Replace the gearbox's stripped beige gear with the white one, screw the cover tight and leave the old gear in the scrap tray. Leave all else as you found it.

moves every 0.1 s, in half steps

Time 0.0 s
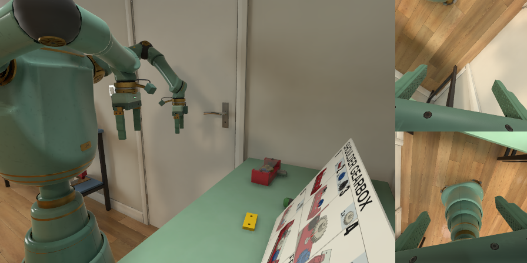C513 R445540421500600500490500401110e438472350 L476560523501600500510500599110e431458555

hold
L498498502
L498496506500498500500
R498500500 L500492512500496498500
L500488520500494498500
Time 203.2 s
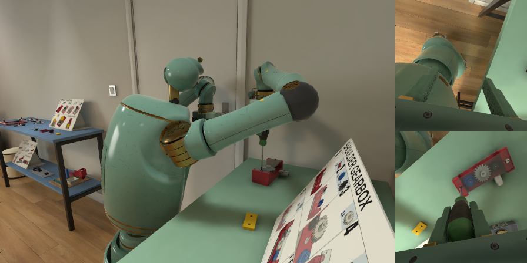C513 R559550452500600502583499556030e558512380 L507564485500600500583500444075e507504557

R501486498500494500500
R501474498500494500500
R497468501
R503478508500496500500
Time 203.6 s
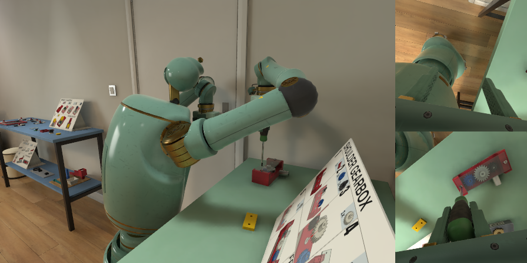C513 R560545452500600502581499558030e557510380 L507564485500600500583500444075e506504557

R514494519500492500500
R528500533500490500500
R537500547500490500500
R543500559501490498500
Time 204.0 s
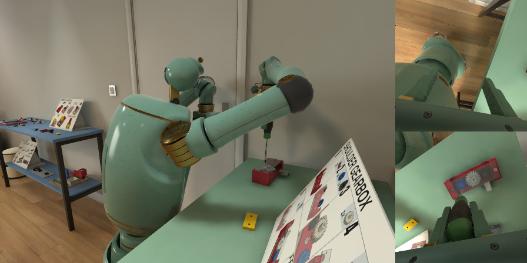C513 R566545460499600502577500564030e558508387 L507564485500600500583500444075e507504557

R549502565501492498500
R553502567501492498500
R551502566501490498500
R546502562501490498500
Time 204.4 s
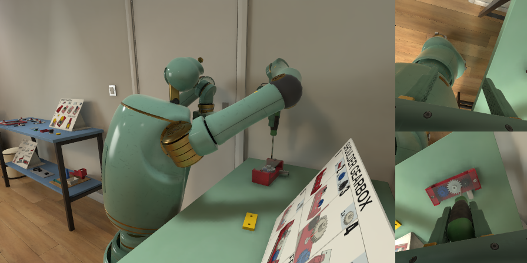C513 R577545474498600501572500569030e558507403 L508564485500600500583500444075e507504557

R541502553501490498500
R532502539501490498500
R520502525501492498500
R510502513501494498500
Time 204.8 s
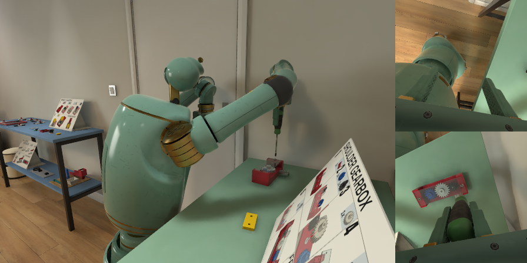C513 R583546481499600501568500574030e557508414 L508564485500600500583500444075e507504557

hold
hold
hold
R496506500
R493516501
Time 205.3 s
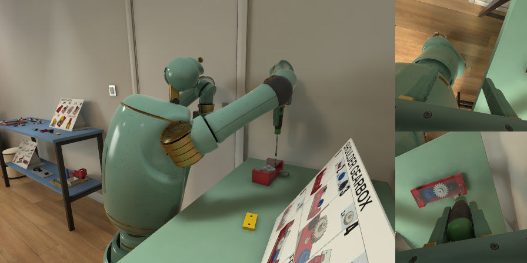C513 R583547481499600502567499574030e557508415 L508564485500600500583500444075e507504557

R493524501
R497526501500506500500
R498518499500534500500
R500516500499562502500
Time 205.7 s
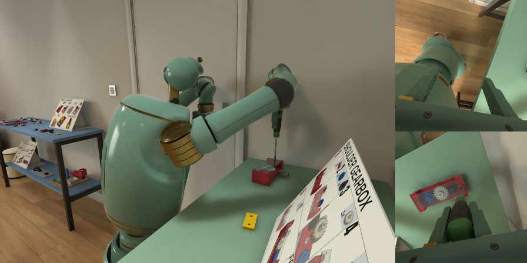C513 R582550482500600502574498568030e558510414 L507564485500600500583500444075e507504557

R502516501499550502500
R502516501499524502500
hold
hold
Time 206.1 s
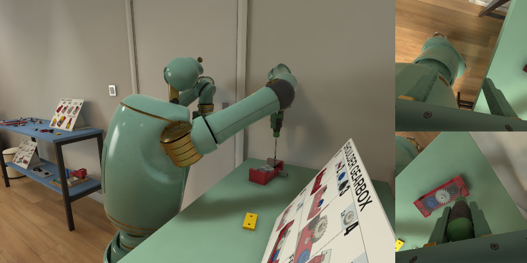C513 R582550482500600502586499551030e558511414 L507564485500600500583500444075e507504557

R503500499501498503500 L509496495500500500470
R503484499501494503500 L518490488
R501468498 L527484481
R496454500503496499500 L531478476
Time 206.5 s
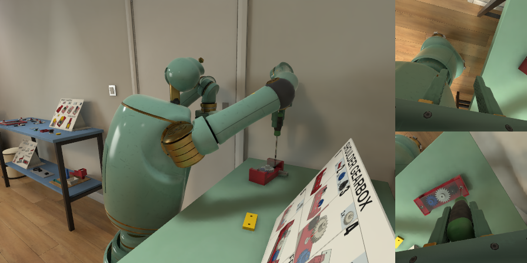C513 R583547481499600502584500554030e558509414 L511562483500600500583500444045e508503555

R494440500504494500500 L535478473
R493426495508490501500 L539478473
R479414489522474505500 L537478474
R463410485537456504500 L534480475
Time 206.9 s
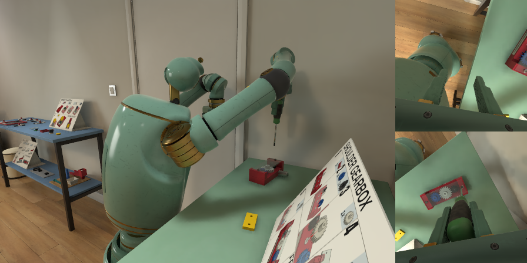C513 R580532481497599510578496562030e554502413 L519557477500600500583500444045e510502549

R458410481545446501500 L526484478
R456410480548446500500 L519490486
R456408482549446496500 L509494495
R456408480551448491500
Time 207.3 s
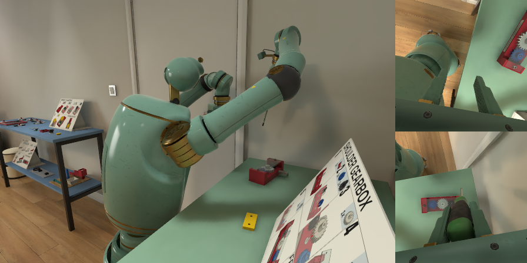C513 R572513477488591540549470582030e555502398 L523555474500600500583500444045e512501546

R456408480551452486500
R458410481549456485500 L498500499
R467430485540466486500
R477452488530478490500
